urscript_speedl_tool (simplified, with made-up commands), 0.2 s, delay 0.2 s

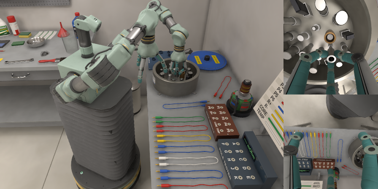R 15 544 853, 0 100 0, 45 0 89, 142, tips 0 -82 147, 71 41 147, -71 41 147. L 203 738 1137, 0 100 -2, 85 -2 -52, 16, tips 0 18 146, 14 -7 145, -14 -7 145. Base. Camera 1707, -2 63 78, 100 2 0

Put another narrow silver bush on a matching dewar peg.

right: speedl(in_tool([0.000, 0.000, 0.000, 0.00, 0.00, 0.00]), a=5)
right: rq_move(0)
right: set_thumb([0.000, 0.000, 0.000])
right: set_index([0.000, 0.000, 0.000])
right: set_middle([0.000, 0.000, 0.000])
left: speedl(in_tool([-0.004, -0.001, 0.033, 0.00, 0.00, 0.00]), a=5)
left: rq_move(252)
left: set_thumb([0.000, 0.000, 0.000])
left: set_index([0.000, 0.000, 0.000])
left: set_middle([0.000, 0.000, 0.000])
set_base([0.000, 0.000, 0.00])
